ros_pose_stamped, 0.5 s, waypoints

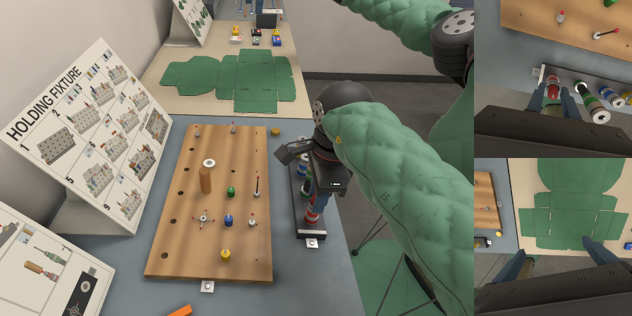R 528 -612 273, 0 0 -100, 0 -100 0, 110. L 560 15 73, 0 0 -100, -26 -97 0, 31. Base. Camera 798 336 516, -17 -72 -67, -98 22 1
right_pose: {position: {x: 0.5280, y: -0.6120, z: 0.2734}, orientation: {x: -1.000, y: 0.000, z: 0.001, w: 0.001}}
right_gripper: {position: 0.1100}
left_pose: {position: {x: 0.5598, y: 0.0152, z: 0.0735}, orientation: {x: -0.992, y: 0.129, z: 0.001, w: 0.001}}
left_gripper: {position: 0.0306}
base: {forward: 0.0000, left: 0.0000, turn_left: 0.000}

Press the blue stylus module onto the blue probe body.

left_pose: {position: {x: 0.5642, y: 0.0147, z: 0.1050}, orientation: {x: -0.992, y: 0.129, z: 0.001, w: 0.001}}
